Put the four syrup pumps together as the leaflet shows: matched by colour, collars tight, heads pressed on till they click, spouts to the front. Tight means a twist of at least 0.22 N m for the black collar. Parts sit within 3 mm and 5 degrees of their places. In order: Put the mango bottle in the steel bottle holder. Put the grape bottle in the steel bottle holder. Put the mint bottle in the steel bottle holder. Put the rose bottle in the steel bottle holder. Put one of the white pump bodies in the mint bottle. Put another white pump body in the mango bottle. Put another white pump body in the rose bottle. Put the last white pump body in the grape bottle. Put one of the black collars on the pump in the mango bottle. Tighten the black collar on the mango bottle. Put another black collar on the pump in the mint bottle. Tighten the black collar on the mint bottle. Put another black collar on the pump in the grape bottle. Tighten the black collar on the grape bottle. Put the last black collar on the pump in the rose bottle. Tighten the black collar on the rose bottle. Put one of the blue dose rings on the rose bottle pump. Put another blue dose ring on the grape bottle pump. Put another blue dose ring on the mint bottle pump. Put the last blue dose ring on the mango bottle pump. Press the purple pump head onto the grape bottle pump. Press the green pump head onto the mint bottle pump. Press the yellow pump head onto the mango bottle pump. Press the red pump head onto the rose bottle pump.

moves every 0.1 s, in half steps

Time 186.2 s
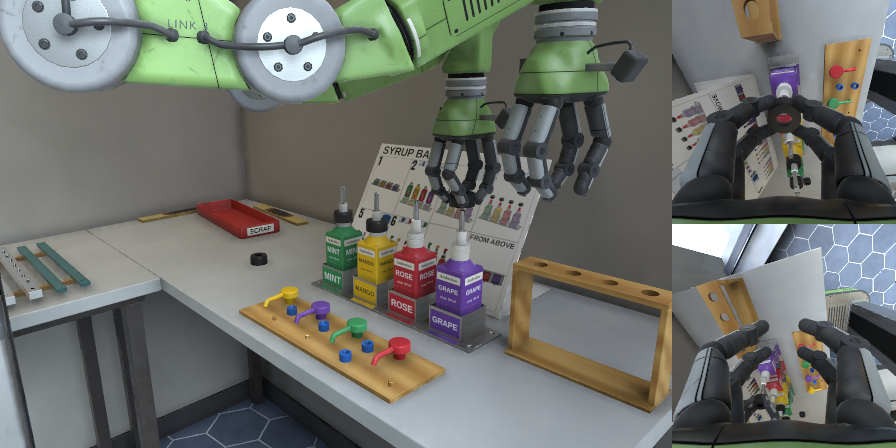C515 R558530395500600500410500456032t518476646i518524646m482524646r482476647e486494380 L548546455500600500414501449015t519516645i518484645m482484645r482516646e472500456

Li502519492m502518492r502480491
Li502519492m502518492r502481491e502480501
Li502518492m502518492r502481491
Li502518493m502518493r502481492
L496506501i502519492m502518492r502481491
L498524499i502519492m502519492r502480492
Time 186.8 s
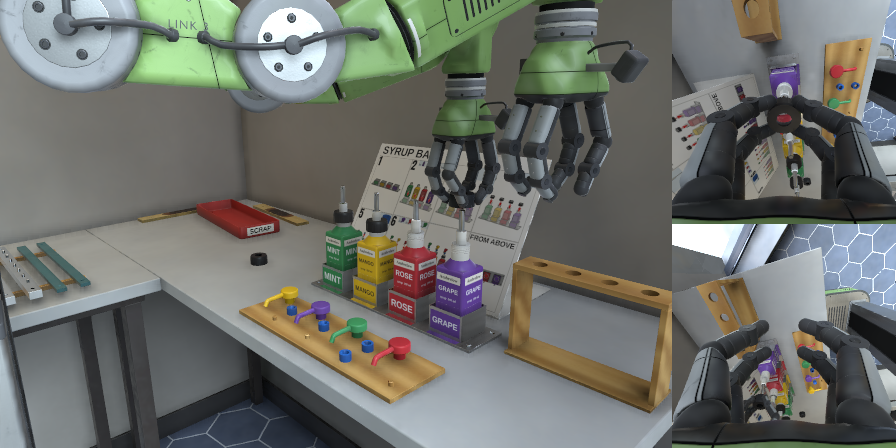C515 R558531395500600500410500456032t518476646i518524646m482524646r482476647e486494380 L548546455501600500414501449015t519515645i518484645m482484645r482516645e472500456

L498542499i502519492m502519492r502480492
L496556499i502519492m502519492r502481492
L496562499i502519492m502518492r502481491
L496560501498500499500i502519492m502518492r502481491
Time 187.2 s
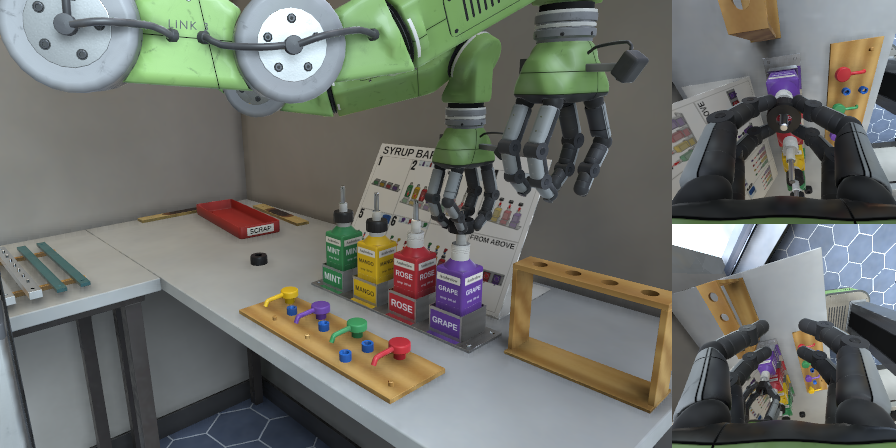C515 R558531395500600500410500456032t518476646i518524646m482524646r482476647e486494380 L548557455500600500414500449015t519515645i518484645m482484645r482516646e471502456

L496542501498524499500i502518492m502518492r502481491
L496518501501570498500i502519492m502518492r502481492
L496504501501602498500i502519492m502518492r502481492
L496504501500614500500t498487494i502519492m502519492r502480491
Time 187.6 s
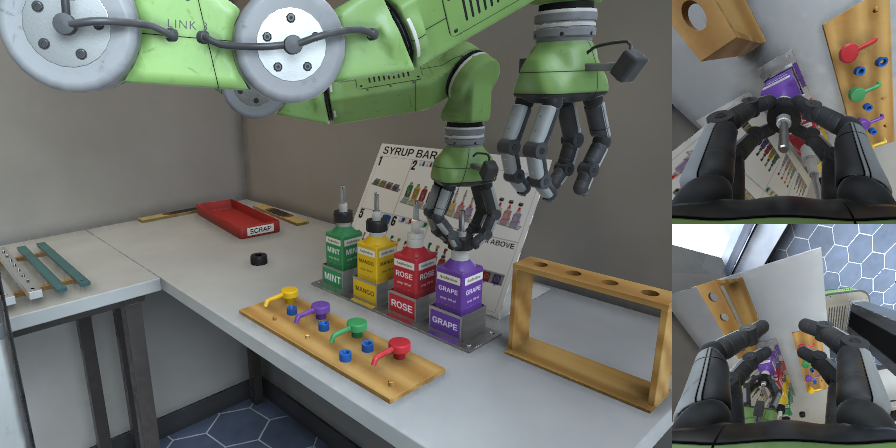C515 R558530395500600500410500456032t518476646i518524646m482524646r482476647e486494380 L548564455500600500402500480015t519515645i518484645m482484645r482516645e470502456

L496504501500616500500i502520492m502519492r502479491
L496504501500616500500i502520492m502519492r502479491
L496504501499614502500i502520492m502519492r502479491
L496504501499614502500t499486494i502520491m502520491r502479490
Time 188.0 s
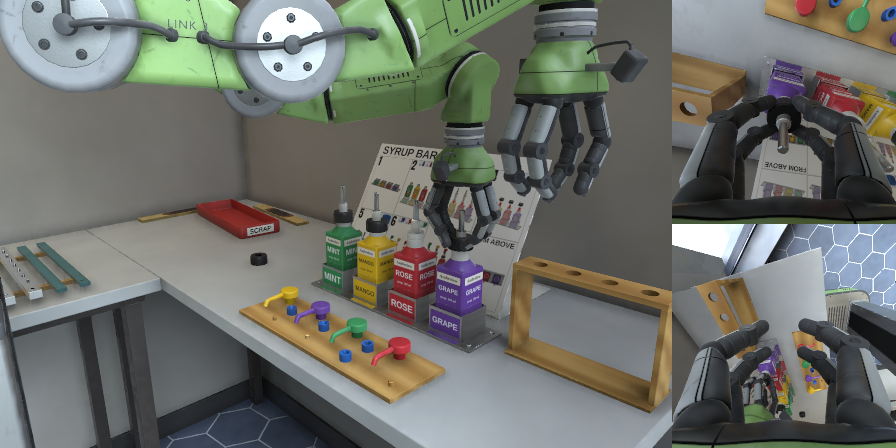C515 R558531395500600500410500456032t518476646i518524646m482524646r482476647e486494380 L548564455500600500428500569015t519516645i518484645m482484645r482516645e470502456

L496504501500614500500i502521491m502520491r502478490
L496504501500614500500i502521491m502520491r502478490
L496504501500614500500t498486494i502521491m502520491r502478490
L496502501500616500500i502521491m502520491r502478490
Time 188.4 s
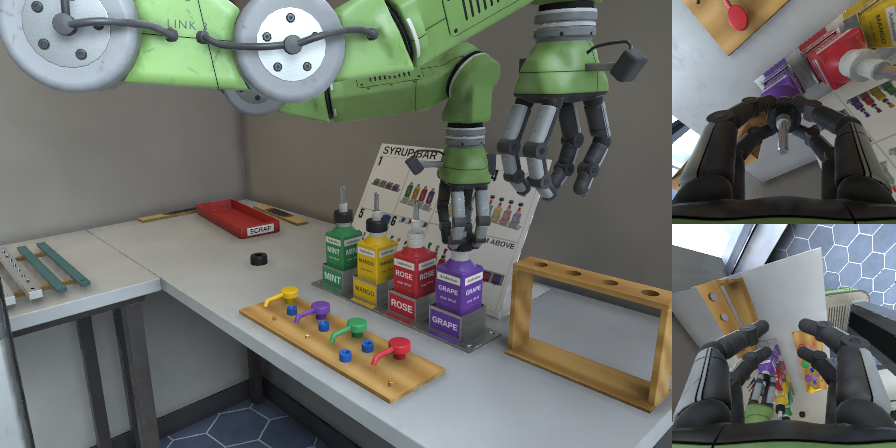C515 R558530395500600500410500456032t518476646i518524646m482524646r482476647e486494380 L548564455500600500504500600015t519515645i518484645m482485645r482516645e471501456

L496504501500616500500i502521491m502520491r502478490
L496504501500614500500i502521491m502520491r502478490
L496502501500614500500i502521491m502520491r502478490
L496504501500616500500i502521491m502520491r502478490
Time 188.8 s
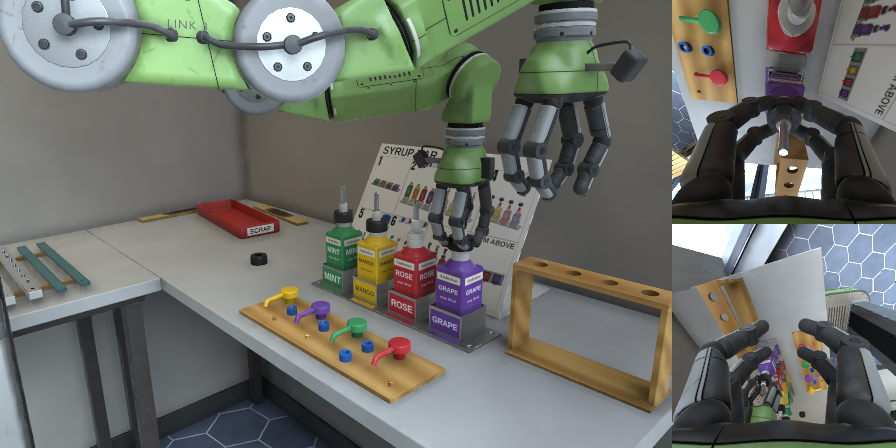C515 R558530395500600500410500456032t518476646i518524646m482524646r482476647e486494380 L548564455500600500578500562015t519515645i518484645m482484645r482516645e471501456

L496504501500614500500i503521491m503520491r503478490
L496502501500614500500i503521491m503520491r503479490
L496504501500616500500i503521491m503520491r503479490e496506499
L496504501500616500500i503521491m503520491r503479490
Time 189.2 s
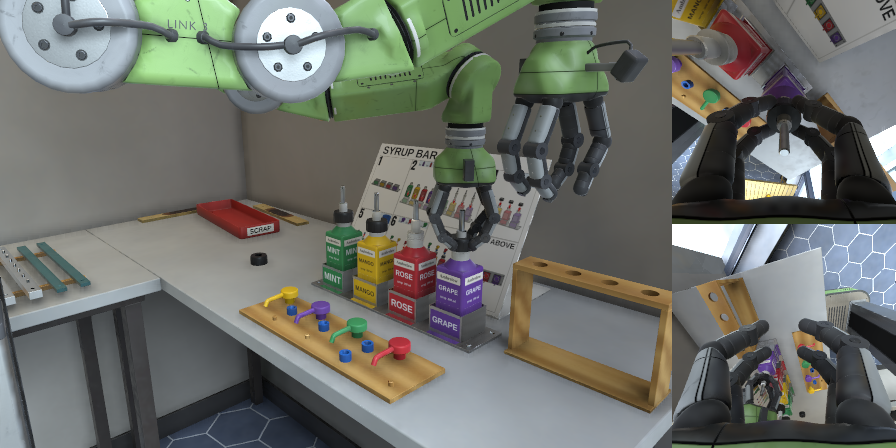C515 R558531395500600500410500456032t518476646i518524646m482524646r482476647e486494380 L548564455500600500598500481015t519515645i518484645m482484645r482515645e471501456

L496502501500614500500i503521491m503521491r503479491
L496504501500614500500i503521491m503521491r503478491
L496504501500614500500i503521491m503521491r503478491
L496504501500614500500i503521491m503521491r503478491
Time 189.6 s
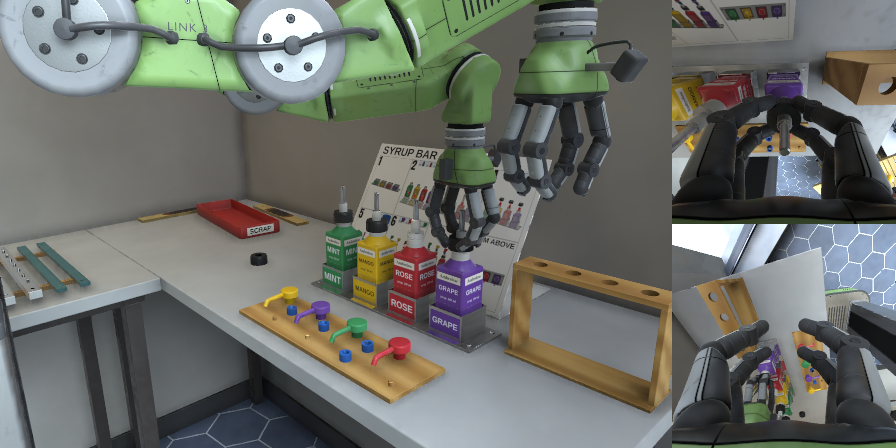C515 R558530395500600500410500456032t518476646i518524646m482524646r482476647e486494380 L548564455500600500560500420015t519515645i518484645m482484645r482516645e471501456

L496504501500616500500i503521491m503521491r503478490
L496504501500616500500i503521491m503520491r503479490
L496504501500614500500i503521491m503520491r503479490
L496504501499614502500i503521491m503520491r503479491
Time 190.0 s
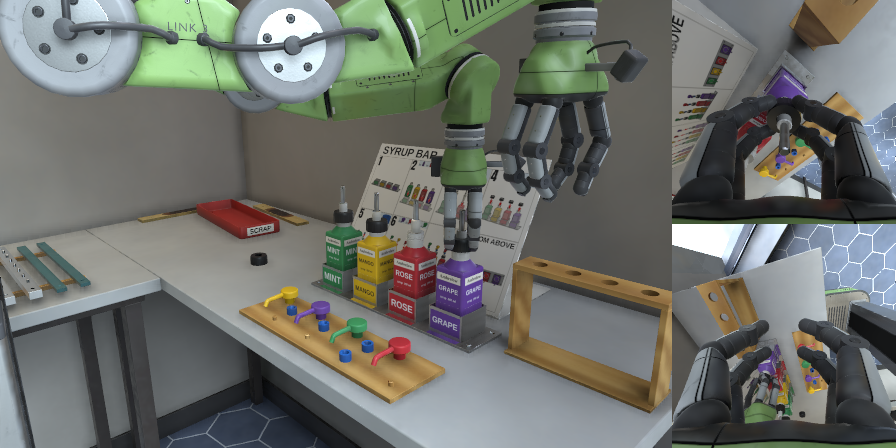C515 R558530395500600500410500456032t518476646i518524646m482524646r482476647e486494380 L548564455500600500468500405015t519515645i518484645m482484645r482516645e470500456

L496502501499590502500i503521491m503520491r503479491
L496502501500544500500i503521491m503520491r503479491
Li503521491m503520491r503478491
Li503521491m503520491r503479491
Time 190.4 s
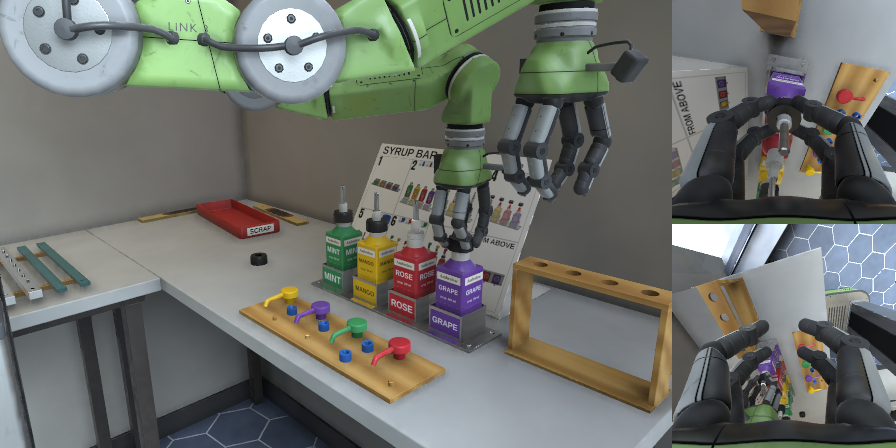C515 R558530395500600500410500456032t518476646i518524646m482524646r482476647e486494380 L548565455500600500433500426015t519515645i518484645m482484645r482516645e470500456

Li503521491m503520491r503479491
L498498501i503521491m503520491r503479490
Li503521491m503520491r503479490
Li503521491m503520491r503478490
Li503521491m503520491r503479491
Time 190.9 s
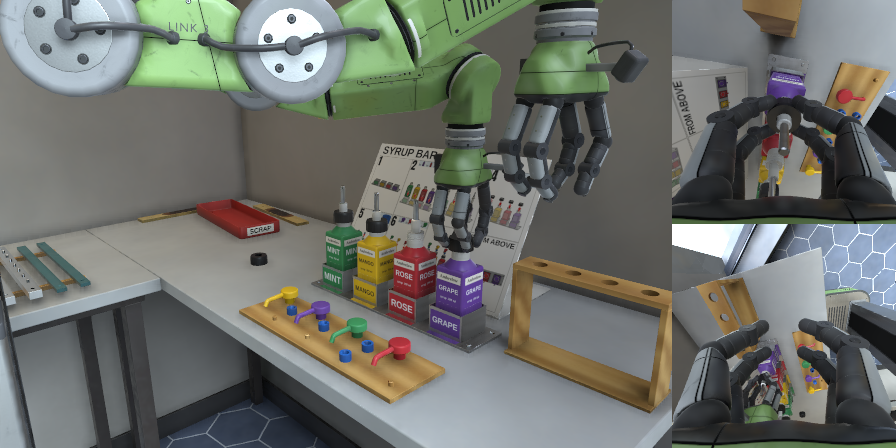C515 R558531395500600500410500456032t518476646i518524646m482524646r482476647e486494380 L548564455500600500433500426015t519515645i518484645m482484645r482516645e471499456

Li503521491m503520491r503479491
Li503521491m503520491r503479491
Li503521491m503520491r503479491
Li503521491m503520491r503479491
Lt499490496i502515494m502515494r502485494
L496500501500498500500t500497499i501505499m501504499r501495499
L496502501500494500500t500501500i500499500m500499500r500501500
L496502501500492500500t500501500i500499500m500499500r500501500
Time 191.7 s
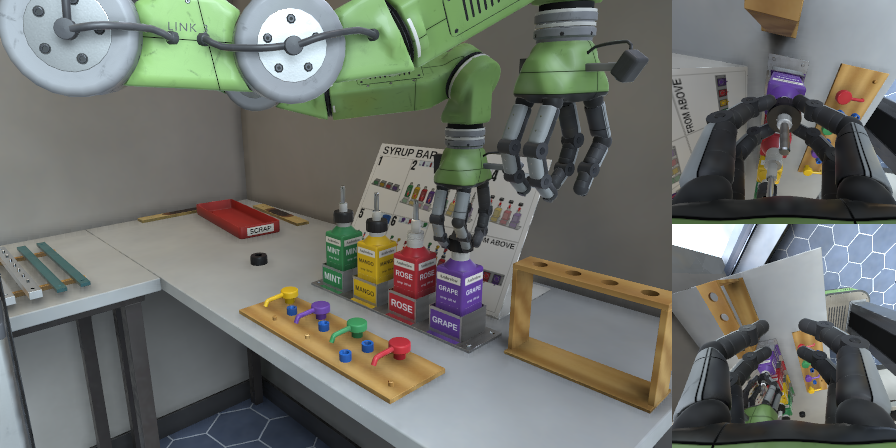C515 R558530395500600500410500456032t518476646i518524646m482524646r482476647e486494380 L548564455500600500435500424018t519517645i518483646m482483645r482517646e471499456

L496502501500488500500t500502500i500498500m500498500r500502500
L496502501500478500500t500502500i500498500m500498500r500502500
L496502501500460500500t499507500i500493500m500493500r500507500
L496500499500426500500t499508500i500492500m500492500r500509500
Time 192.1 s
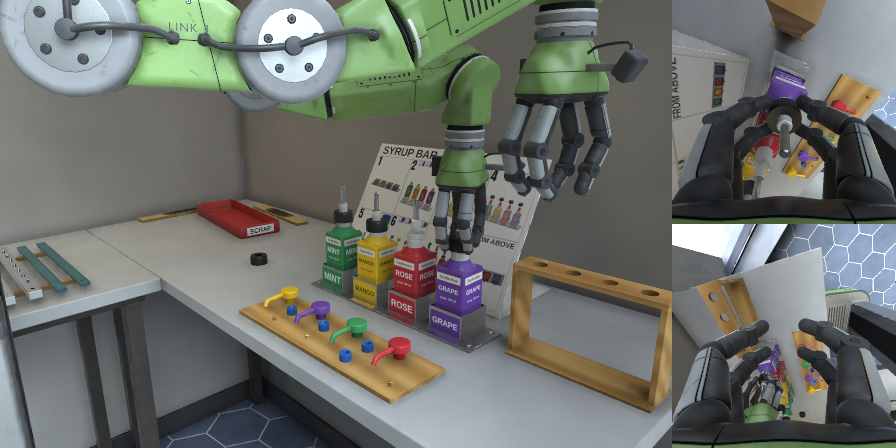C515 R558531395500600500410500456032t518476646i518524646m482524646r482476647e486494380 L548565455500600500449500414024t519520646i518480646m482480646r482520646e470500456

L498496499500398500500t499507501i500491501m500493501r500509501
L498496501501386498500t500503501i500496501r500504501
L496498501501382498500m500499501
L496498501500382500500i500501500r500499500
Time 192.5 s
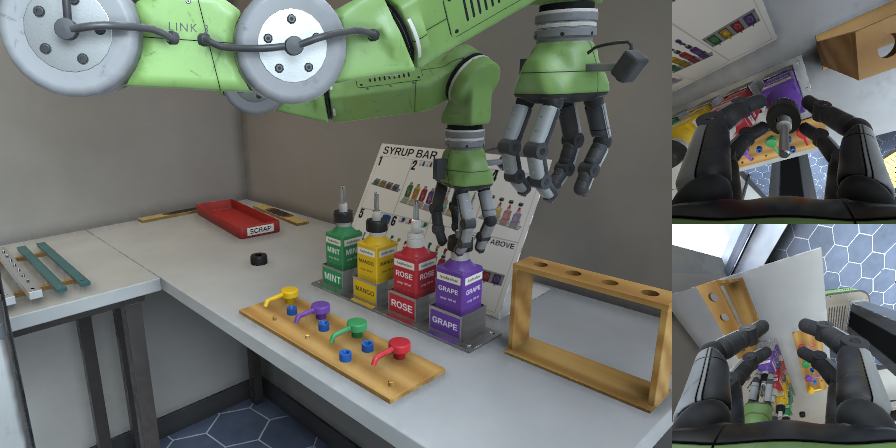C515 R558531395500600500410500456032t518476646i518524646m482524646r482476647e486494380 L548565455500600500539500408037t519527647i518473647m482473647r482527647e470501456

L496496501500384500500
L498498501500382500500
L498498501500382500500
L496498501500382500500
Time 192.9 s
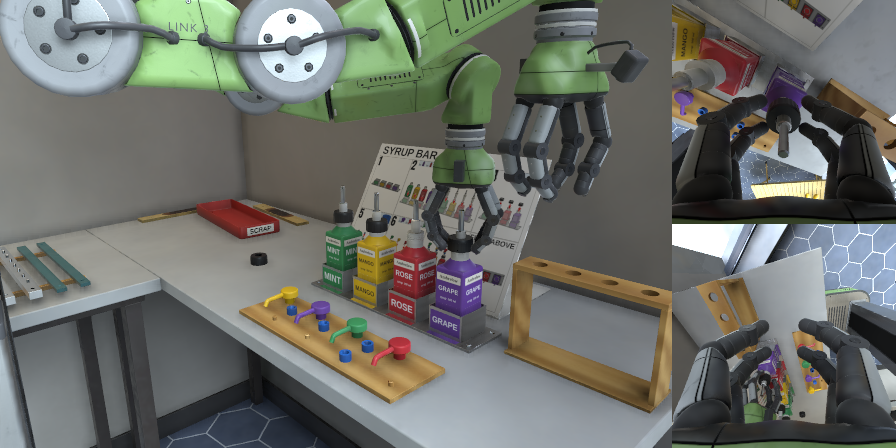C515 R558531395500600500410500456032t518476646i518524646m482524646r482476647e486494380 L548565455500600500596500472037t519527647i518473646m482474647r482527647e471501456

L496496501500384500500
L496498501500384500500
L496498501502382501500
L498496501502382501500
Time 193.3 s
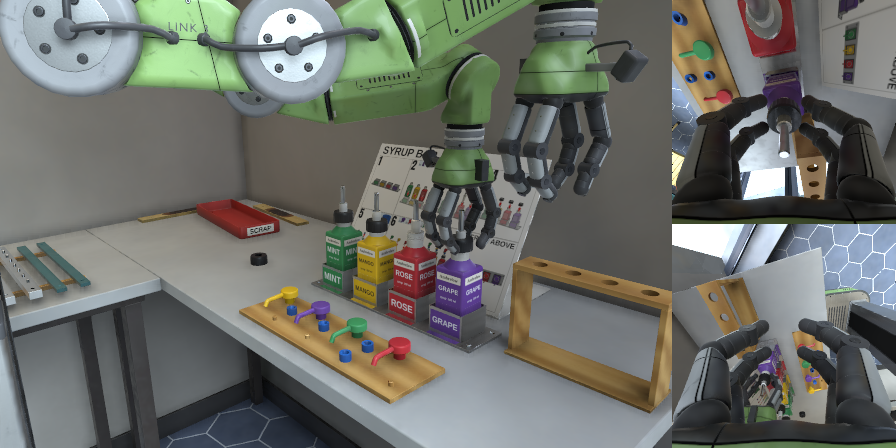C515 R558531395500600500410500456032t518476646i518524646m482524646r482476647e486494380 L548564455500600500583500556037t519526647i518473646m482474647r482527647e470502456

L498496499500384500500
L496498499501384498500
L496498501500384500500
L496498501500382500500
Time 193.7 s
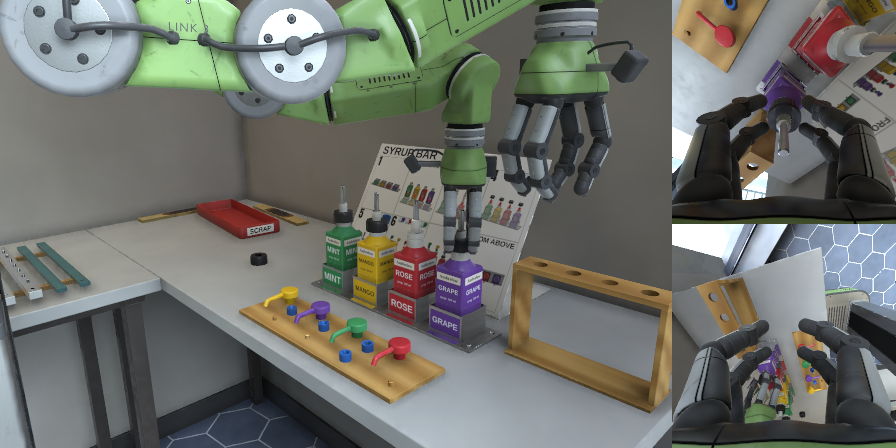C515 R558531395500600500410500456032t518476646i518524646m482524646r482476647e486494380 L548564455500600500509500600037t519526647i518473646m482474647r482527647e470502456

L498496501500382500500
L496498501500384500500
L496498501500384500500
L496498499500382500500
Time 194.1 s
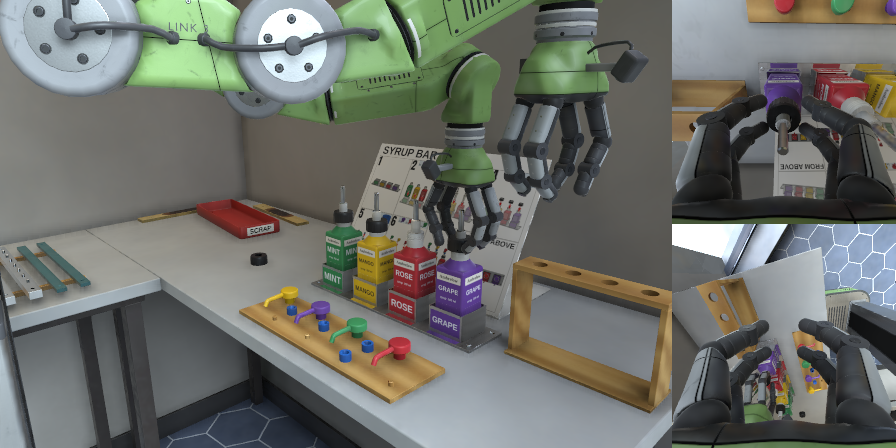C515 R558531395500600500410500456032t518476646i518524646m482524646r482476647e486494380 L548564455499600500429500571037t519526647i518473646m482474647r482527647e470502456

L498496499501382498500
L498496501501382498500
L496498501500384500500
L496498501500384500500
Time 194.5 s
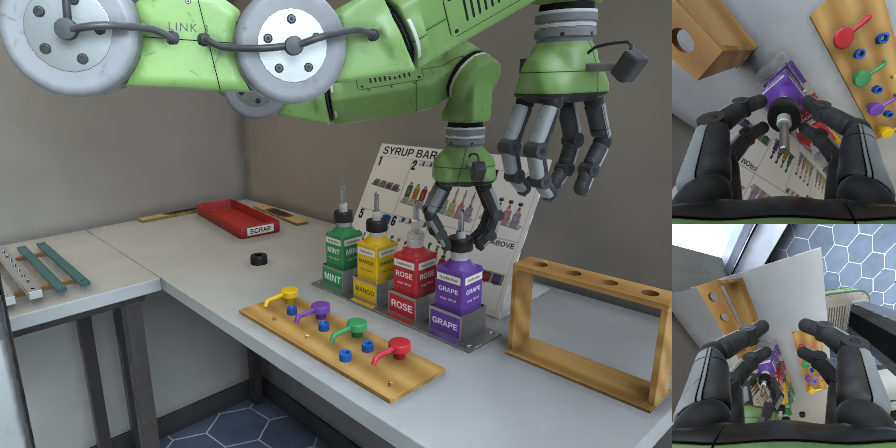C515 R558531395500600500410500456032t518476646i518524646m482524646r482476647e486494380 L548564455500600500400500490037t519526647i518473646m482474647r482527647e470502456

L496498501500394500500
L498498501501436498500
hold
L496498501500498500500
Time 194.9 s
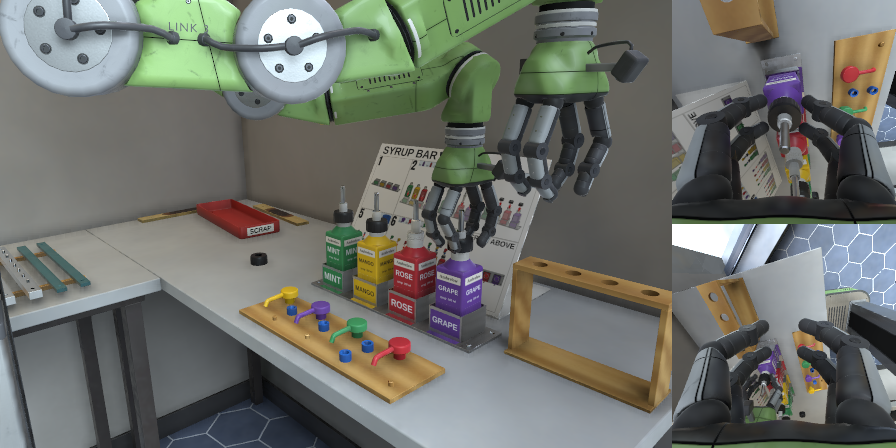C515 R558531395500600500410500456032t518476646i518524646m482524646r482476647e486494380 L548564455500600500412500452037t519526647i518473646m482474647r482527647e470503456

hold
Lt500497500i500503500m500504500r500497500
L496498501500504500500t500491500i500509500m500505500r500491500
L496498501500506500500t500495500i500510500m500505500r500495500
L498500501500508500500t500495500i500505500m500505500r500495500
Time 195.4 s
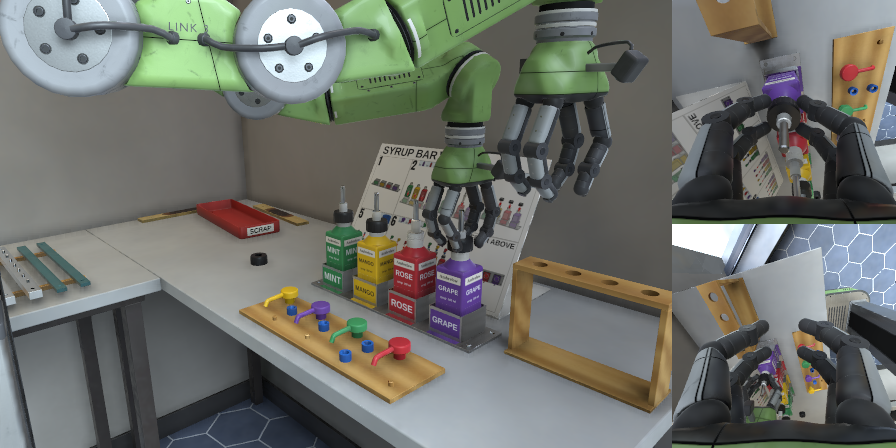C515 R558531395500600500410500456032t518476646i518524646m482524646r482476647e486494380 L548564455500600500411500455024t519520647i518480647m482478647r482521647e470502456

L498502501498518499500t500496500i500504500m500505500r500495500
L496502501498556499500t500495499i500507498m500507498r500492498
L496500501501592498500t500488495i500518493m500517493r500482493
L496502499501608498500t500483492i500527487m500525488r500474487
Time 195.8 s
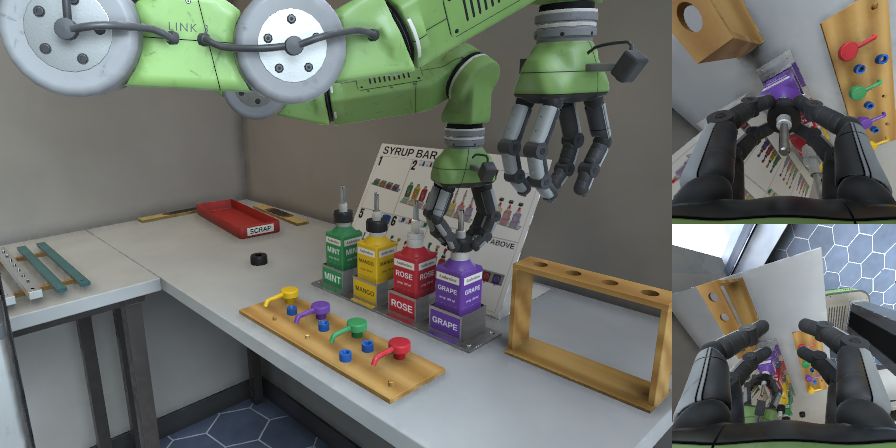C515 R558531395500600500410500456032t518476646i518524646m482524646r482476647e486494380 L548565455500600500400500493017t519517646i518483646m482483646r482518646e470503456

L498500499500612500500t500485493i500524489m500522490r500476489
L498498501500612500500t499486494
L498498501500612500500i500523489
L496498501500612500500
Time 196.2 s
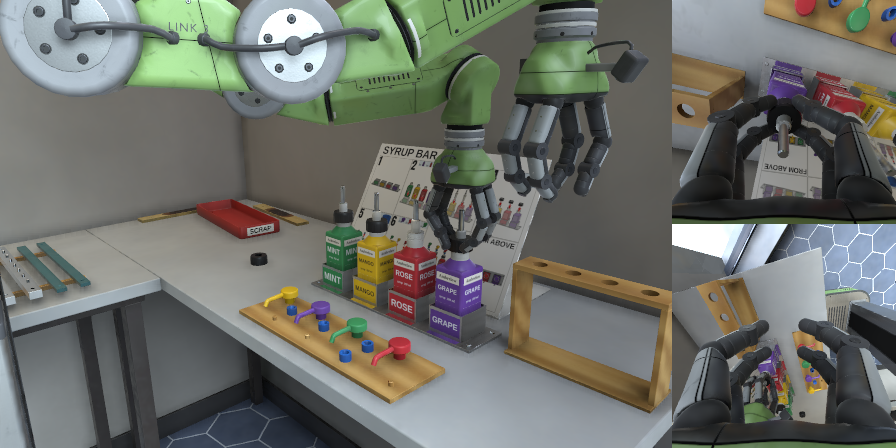C515 R558531395500600500410500456032t518476646i518524646m482524646r482476647e486494380 L548565455500600500421500562014t519515645i518485645m482484645r482517645e470502456

L496498501500610500500t499487494m500520491r500478490
L496500501500612500500i500522490
L498498501500612500500
L498498501500610500500
